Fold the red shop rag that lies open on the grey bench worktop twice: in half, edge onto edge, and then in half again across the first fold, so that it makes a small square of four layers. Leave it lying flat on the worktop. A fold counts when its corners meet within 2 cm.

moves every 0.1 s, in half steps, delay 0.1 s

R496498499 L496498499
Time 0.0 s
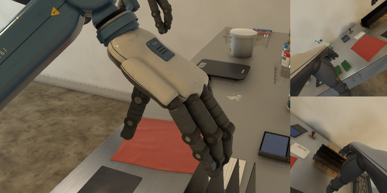C526 R510576365500600500590500456136t521485675i530648677m506649678r482650673l460647646e394578347 L495568522499600500410499544136t521515675i530352677m506351678r482350673l460353646e423572613

Li499500500m500502500
Li497500500m500527498r500515502l500503502
L496496499i494500500m500563479r501559491l502531509
Li493500499m502577446r502584458l509576494
Lm503555439r503570425l510586454
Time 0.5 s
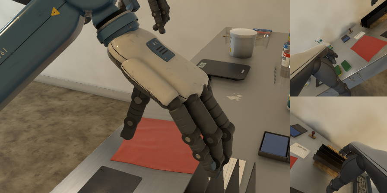C526 R510577365500600500590500456136t521485675i530648677m506649678r482650673l460647646e394578347 L495568522499600500410499544110t521516675i524353677m506416654r483412661l464392655e423572613

Lm502522457r502531435l506554436
Lr501506466l501514452
Lm501501491r501500492l500499479
Lm501500494r501500497l501500495
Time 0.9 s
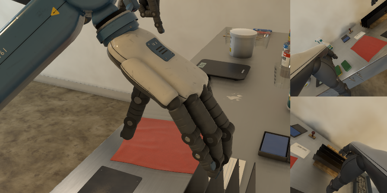C526 R510576365500600500590500456136t521485675i530648677m506649678r482650673l460647646e394578347 L495567522499600500410499544097t521516675i522357678m508438611r485443596l469445591e423572613

Ri499500500m500497500 Ll501500497
Ri497500500m500473498r500485502l500497502 Ll501500497
Ri494500500m501438479r501441491l502469509
Ri493500499m502424446r502416458l509424494 Ll500499498
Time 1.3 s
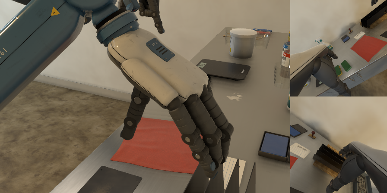C526 R510577365500600500590500456134t521485675i528648677m506631677r482640674l460644647e394578347 L495568522499600500410499544097t521516675i522357678m509438606r486443594l470446586e423572613

Rm503445439r503430425l510414454 Ll500499499
Rm502477457r501469434l506446436
Rm501495484r501495466l501486452
Rm500499491r501500492l500501479
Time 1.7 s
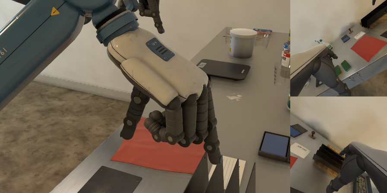C526 R510576365500600500590500456097t521484675i522643678m509562613r485557599l469553598e394578347 L495568522499600500410499544097t521516675i522357678m509438606r486443594l470445585e423572613

R498498499i500501500m500500494r501500497l501502491 Li500499500
R498498512501498498500t500503501i500498500m500500495l501501495e503494497 L502498488t500497501i500502500
R496496532501494498500t500507501i500495500r500500499e503484490 L512498468498498499500t500493501i500506500
R496498547502490501500t500510501i500491500e506486495 L519496452498496499500t500490501i500509500
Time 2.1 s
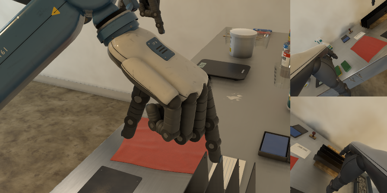C526 R510577368500600500591500458092t522488676i522640678m509562606r486557594l469556585e394577346 L496568519499600500410499544092t522513676i522360678m509438606r486443594l470445585e426570613

R496496551503490499500t500511501i500491500e510494507 L524496445498496499500t500489501i500509500
R495500555503490499500t499510500i499490500e508494507 L525498441498496499500t499490500i499509500e551454491
R495498557503492499500t499510500i499490500e509484497 L523498440496496499500t499490500i499510500e546452487
R494500559503492499500t500511500i500489500e511486504 L523498440495496496500t500489500i500511500e547480471
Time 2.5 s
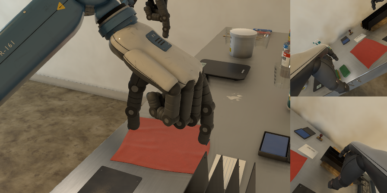C526 R510577380501600501593499464072t521502677i521627678m509562605r486557594l469556585e395575346 L502568507498600500409498541072t521498677i521373678m509438606r486443594l470445585e436558611

R495500561503490499500t500511500i500489500e511486504 L526502437495496496500t500489500i500511500
R496504566504490499500t500511500i500489500e512482502 L529506429494496498500t500489500i500510500
R495506568504492499500t500510500i500490500e516486509 L530512425496496499500t500490500i500510500
R494512572504490499500t500510500i500490500e515486507 L530520424496496499500t500490500i500511500
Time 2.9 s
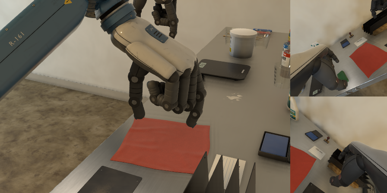C526 R510578392501600502595499469054t521513677i521615678m509562605r486557594l469556585e397572346 L508569495498600498408499539054t521487677i521385678m509438606r486443594l470445585e445561602

R494516572503490499500t500510500i500490500e514488509 L530530425497496497500t500490500i500511500
R495524568503490499500t500510500i500489500e512500516 L526538431497496497500t500490500i500511500
R494534567504490499500t500510500i500494500 L521550440497496497500t500490500i500505500
R493544561504490499500t500505500i500498500 L521560448497496497500t500495500
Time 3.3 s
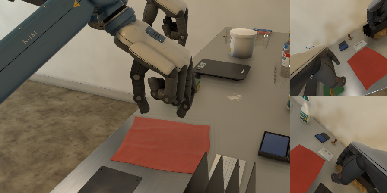C526 R509584409501600503597500477033t521527677i522602678m509562605r486557594l469556585e399572349 L515578479498600497407499536033t521473677i521399678m509438606r486443594l470445585e454572584

R495552551503492499500t501510499i501488498m500500498r500501498l501500498 L516568457497496497500t501491499i501512498m500500498r500500498l501500498
R496558541503492499500t500501500i499497500m500500501r500501500l501500500 L513572464497496497500t500499500i500502500m499500500r499500500l501500500
R496562532503494499500t500503500i499499500m500500501 L508576473t500497500
R497562524503496499500r500500501 L506576481498498499500m500500501r500500501l500500501e474550483
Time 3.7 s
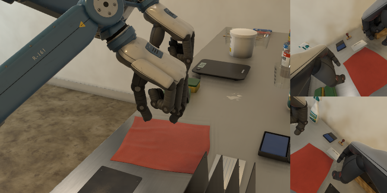C526 R509596418501600505598500483026t521533677i521598678m509561605r486557593l470556585e398579354 L519594471498600496406500534026t521468677i522402678m509438605r486443594l470445584e453580579

R497564518 L502574486e471550487
R496562511 L501572490
R496560507 L500568494
R495554503 L499564496
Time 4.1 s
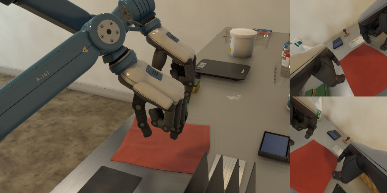C526 R509610421501600505599500484025t521534677i521599678m509562606r486557594l470556585e394585356 L520609469498600495406499533026t521467677i522401678m509438606r486443594l470445585e447588577

R496550501e487518502 L499558497
R498542499 L497546497499500497500
R496524499 L496524499
L496506499
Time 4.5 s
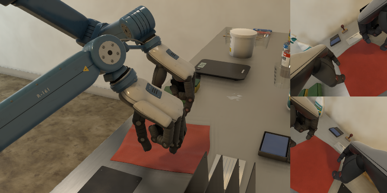C526 R509619422501600505599500483025t521534677i521599678m509562606r486557594l470556585e392588356 L520619469498600495406500534026t521466677i522401678m509438606r486443594l470445585e444591578

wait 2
R498496499
hold
R498494499 L496496499
R496494499 L496494499
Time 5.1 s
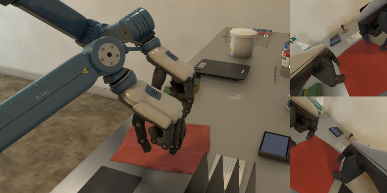C526 R509619422501600505599500483025t521534677i521599678m509562606r486557594l470556585e392589356 L520619469499600495406501533026t521466677i522401678m509438606r486443594l470445585e444591578

hold
hold
hold
R496502499500498500500 L496502501
R497518497 L493518502
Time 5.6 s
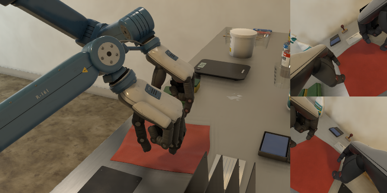C526 R509618422501600505599499484025t521534677i521599678m509562606r486557594l470556585e392589356 L520619468499600495406501533026t521466677i522401678m509438606r486443594l470445585e444591578

R497532497499498502500 L491530503500498500500
R497534497 L493530502
R496524499 L496522499
R496516499 L496514499
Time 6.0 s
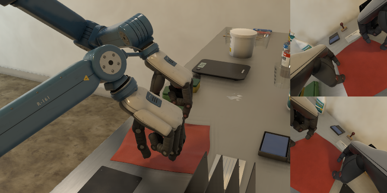C526 R509624421500600505599501485025t521534677i521599678m509562606r486557594l470556585e390591356 L519625469499600495405500533026t521466677i522401678m509438606r486443594l470445585e441593579

R496510499 L496508499
R498506499 L498506499
R496508499i500501500 L499506497
L499508497
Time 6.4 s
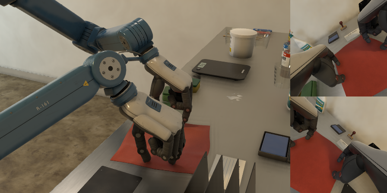C526 R509626421501600505599500485025t521534677i521598678m509562606r486557594l470556585e389592357 L519627469499600495405500533026t521466677i522401678m509438606r486443594l470445585e440594579

R498508499i500501500
L498508499
hold
hold
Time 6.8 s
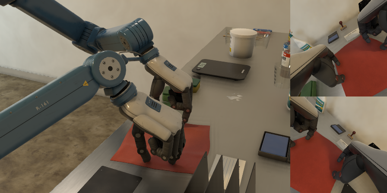C526 R509626421501600505599500485025t521534677i521599678m509562606r486557594l470556585e390592357 L519627469498600495405500533026t521467676i522401678m509438606r486443594l470445585e441594579

L498506499t501499500
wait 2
Lt502499500
Ri499502501 L498506499500500500500
Li499500499
R496506499
Rt501500500i500503501 Li499500500
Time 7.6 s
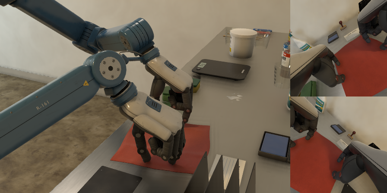C526 R509626421501600505599500485025t521534677i521598678m509562605r486557594l470556585e390592357 L519627469498600495405499533025t521466676i521401678m509438606r486443594l470445585e441594579

L498506499t501500501i500498501
R498508499 Lt500497500i500502500m500500499r500500499
Lt500492499i501507499m500500496r500500496l500499497
Lm500501495l501499496
